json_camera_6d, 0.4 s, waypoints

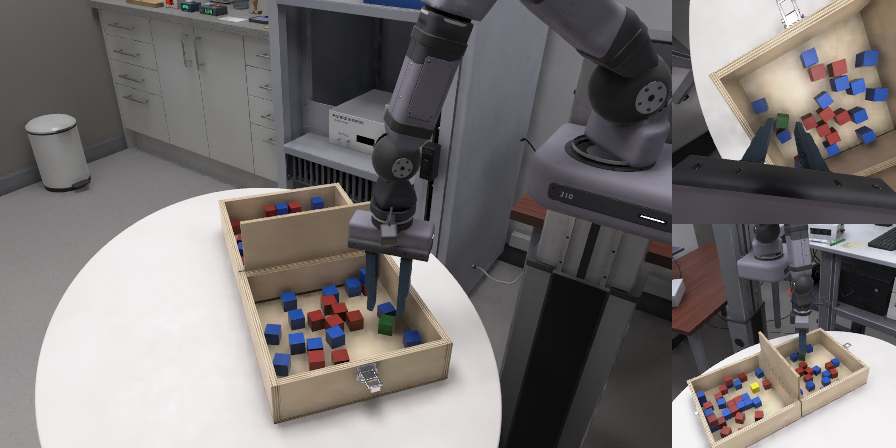R 86 138 917, -1 85 52, -95 -16 26, 39. Camera 665, 0 -85 -52
{"arm": {"position": [0.086, 0.138, 0.917], "rotation": [-0.307, 0.494, -0.813, -0.952, -0.164, 0.259], "gripper": 0.039}}

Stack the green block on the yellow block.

{"arm": {"position": [0.087, 0.173, 0.940], "rotation": [-0.298, 0.497, -0.815, -0.955, -0.159, 0.252], "gripper": 0.039}}
